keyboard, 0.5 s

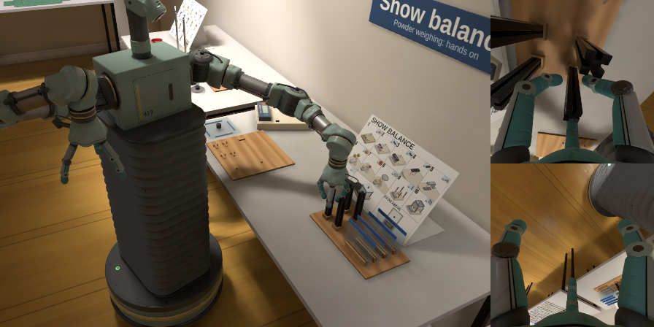R -381 661 911, 0 100 0, 77 0 64, 142, tips 0 -82 147, 71 41 147, -71 41 147. L 318 945 1136, 0 100 1, -33 0 -94, 36, tips 0 26 146, 23 -13 147, -23 -13 146. Base. Camera 1029, 1 58 82, 100 -2 0

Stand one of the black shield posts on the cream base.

L> f8 x5 thumb 0 -4 0 index -4 2 1 middle 3 1 0
